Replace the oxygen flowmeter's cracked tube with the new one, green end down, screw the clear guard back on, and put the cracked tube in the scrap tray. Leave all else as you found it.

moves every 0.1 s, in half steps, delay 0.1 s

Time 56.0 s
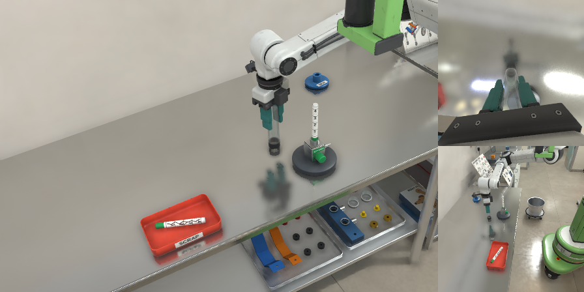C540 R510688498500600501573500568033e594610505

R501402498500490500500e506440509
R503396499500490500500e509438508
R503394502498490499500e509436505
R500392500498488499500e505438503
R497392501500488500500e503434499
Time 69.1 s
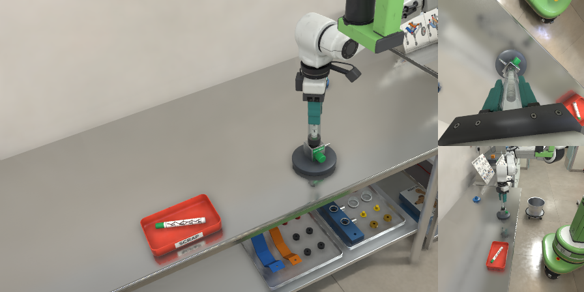C540 R536675478501600500454500411033e617608503

R496502502501610503500e506540490
R496502502502610501500e503540490
R496502502502612501500e502542489
R496502502502612501500e502542489
R497502501502612501500e501542487
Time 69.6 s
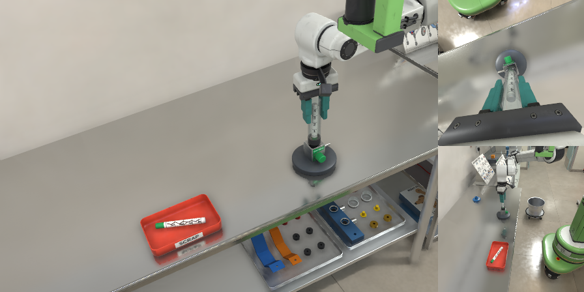C540 R535675478500600500401500483033e618616501

R496502502502604501514e499540486
R496502502500566500509e498524492
Re499510497
hold
hold
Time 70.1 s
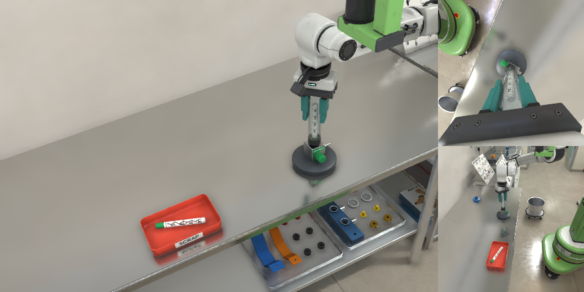C540 R535675478500600500409500542042e618624499

hold
R500498500500494500500
R502498501500456500500
R502498501500414500500
R501500498500394500500e499458513
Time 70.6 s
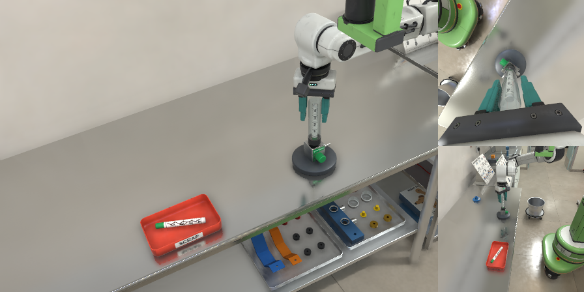C540 R535675479500600500402500520042e618623499

R501500498500390500500e498454515
R500498500500390500500e497458512
R500498500500390500500e497462510
R500498500500390500500e495462509
R500500500500390500500e495464509
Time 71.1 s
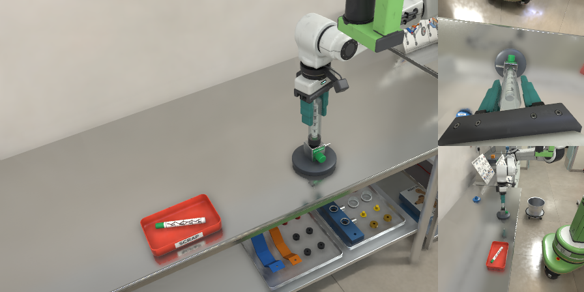C540 R535675478500600500440500420042e617610503

R500500500500390500500e493464508
R500498500500392500500e494464506
R500498500500392500500e492464505
R502500501500390500500e491466504
R502500501500390500500e491468504
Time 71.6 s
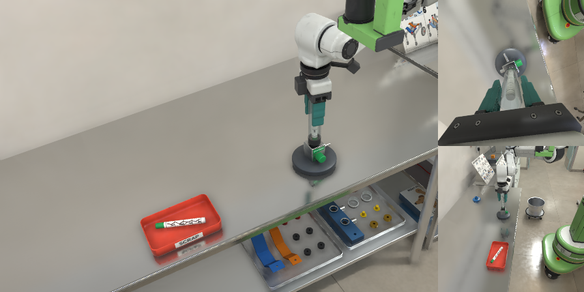C540 R535675479500600500537500407042e616600505

R501500498500390500500e491468504
R499500497500390500500e489470503
R498498499500390500500e489468503
R500498500500392500500e491466504
R500500500500392500500e490470501
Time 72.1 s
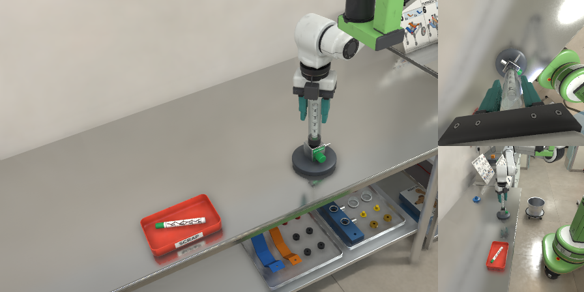C540 R535675478500600500599500483042e613591506

R502498501502390501500e491468499
R500500500500390500500e488470500
R500496500500390500500e488466500
R500500500500390500500
R500500500500390500500
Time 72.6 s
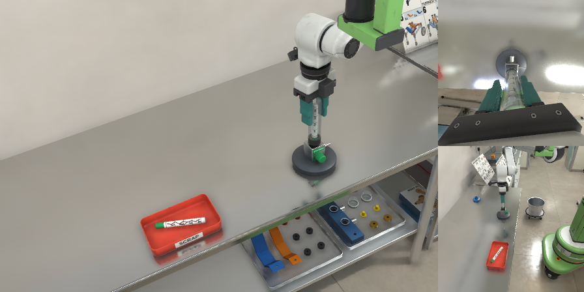C540 R535675479500600500573500569042e610584506

R500498500500398500500
R500498500500436500500
hold
hold
R501500498500500500482
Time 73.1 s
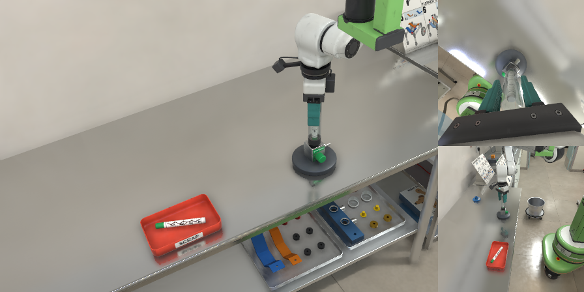C540 R535675479500600500522500598042e608580505

hold
R500500500
hold
hold
hold
hold
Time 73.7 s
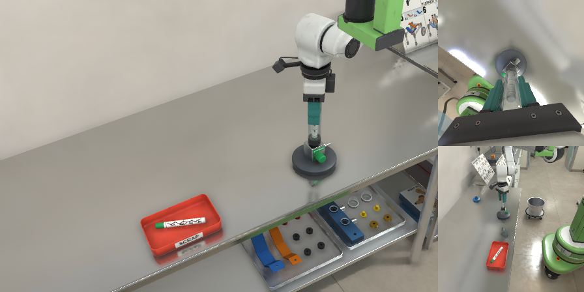C540 R535675479500600500522500598033e608580505

hold
R499500497500546500500e504508500
R498500499500592500500e511520502
R501500498500608500500e511528502
R501500498500610500500e511530502
R499500497500612500500e511532502
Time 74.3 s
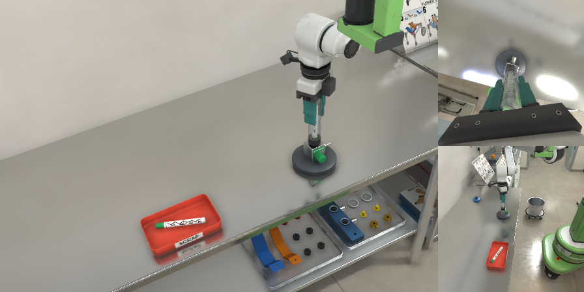C540 R535675479500600500575500566033e611585506

R499500497500610500500e512536500
R499500497500610500500e512534500
R499500497499612502500e512532500
R498500496500610500500e510532499
R498500496500610500500e508536498
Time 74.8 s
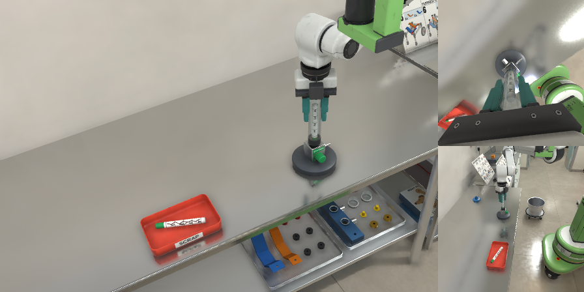C540 R536675479500600500595500469033e614593505

R498502496501612503500e511536497
R497502498501610503500
R497500498499610502500
R497500498502610501500
R496500500501612503500e506536494
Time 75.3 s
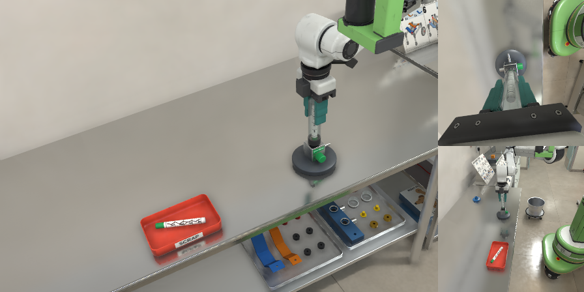C540 R536675479501600500524500403032e616603504

R497500501501612503500e507534492
R497500501501610503500e505538491
R496500500502610501500e505540491
R496500500502612501500e503542490
R497500501502612501500e503540490
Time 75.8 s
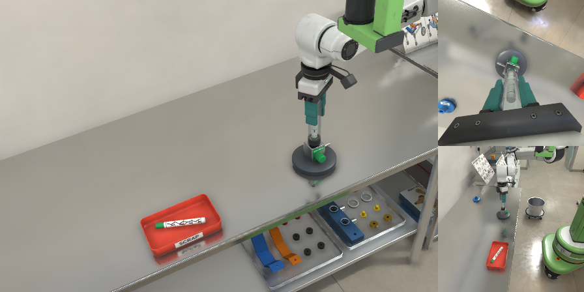C540 R536675478501600500437500422032e618610503

R497500501501610503500e505542489
R497500501502610501500e503542488
R497500501502610501500e500540488
R499500502502604501515e501538487
R499500502500566500510
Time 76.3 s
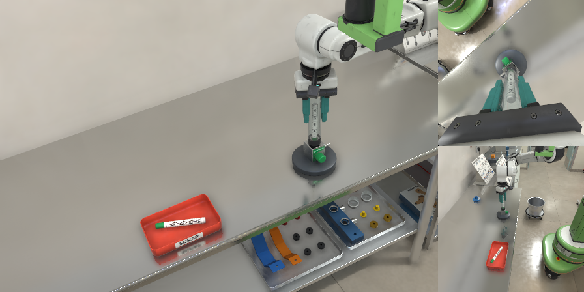C540 R535675478500600500401500514032e619621500

R499500502500524500500
hold
R500500500502494501500
R500498500502454501500
R500498500500414500500
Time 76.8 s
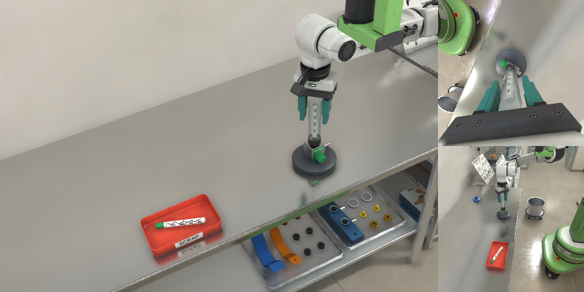C540 R535676479500600500408500540043e619624499

R500500500501394498500e495456516
R500500500500390500500e495454516
R501498498500390500500e497458512
R501498498500390500500e497462510
R501498498500390500500e495462509
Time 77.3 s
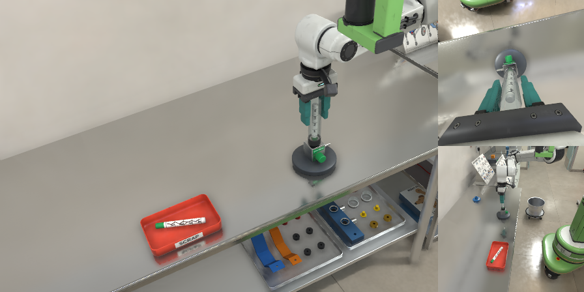C540 R535675478500600501418500442042e618612503

R500500500500392500500e493462508
R500500500500392500500
R500500500501390498500
R500500500501390498500
R500498500500390500500e492462505
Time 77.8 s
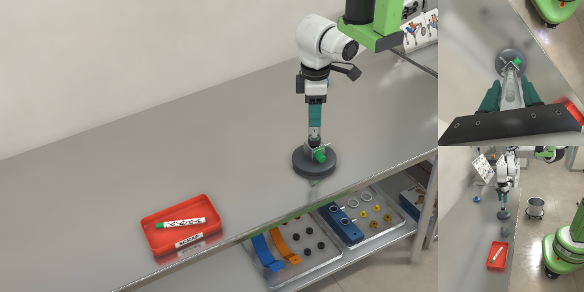C540 R535676478500600500497500400042e616605504

R502498501500390500500e492458505
R500500500500390500500
R500500500500392500500
R500498500500392500500
R501498498501390498500e488464504
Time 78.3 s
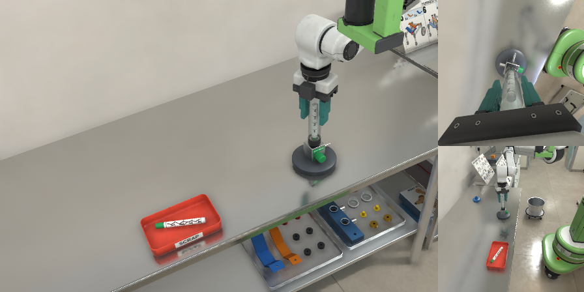C540 R535676479500600500589500454042e614594505

R499498497500390500500e486462501
R500500500500390500500e488466500
R500500500500390500500e487470499
R500496500500390500500
R500500500500392500500
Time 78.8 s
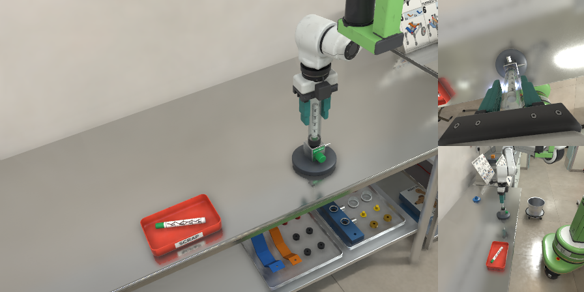C540 R535675479500600501590500544042e611586506

R500500500500392500500
R500498500501398498500
R500498500500436500500
R500498500500476500500
hold
